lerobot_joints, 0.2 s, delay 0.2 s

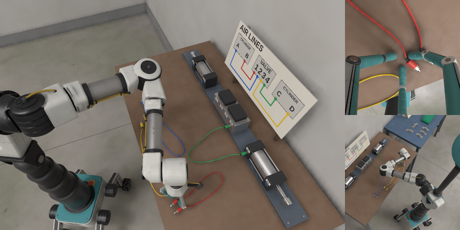R joints 81 45 114 125 106 81 -143, -63 -641 13, 0 0 -100, -87 49 0, 26, tips 0 -20 200, 17 10 200, -17 9 199. Torso joints 400. Base. Camera -313 -689 968, 56 10 -82, 11 -99 -4
{"j1.pos": 81.0, "j2.pos": 45.1, "j3.pos": 113.6, "j4.pos": 125.0, "j5.pos": 105.6, "j6.pos": 80.7, "j7.pos": -143.3, "grip.pos": 15, "thumb_x.pos": 0.0, "thumb_y.pos": -19.5, "thumb_z.pos": 199.7, "index_x.pos": 17.1, "index_y.pos": 9.8, "index_z.pos": 199.6, "middle_x.pos": -16.7, "middle_y.pos": 9.4, "middle_z.pos": 199.4, "t1.pos": 400.0, "forward.pos": 0.0, "left.pos": 0.0, "turn_left.pos": 0.0}

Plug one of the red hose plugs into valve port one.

{"j1.pos": 80.9, "j2.pos": 45.8, "j3.pos": 113.9, "j4.pos": 125.2, "j5.pos": 105.9, "j6.pos": 81.0, "j7.pos": -145.1, "grip.pos": 15, "thumb_x.pos": 0.0, "thumb_y.pos": -19.6, "thumb_z.pos": 199.8, "index_x.pos": 17.2, "index_y.pos": 9.7, "index_z.pos": 199.8, "middle_x.pos": -16.2, "middle_y.pos": 9.3, "middle_z.pos": 199.4, "t1.pos": 400.1, "forward.pos": 0.0, "left.pos": -0.2, "turn_left.pos": 0.0}
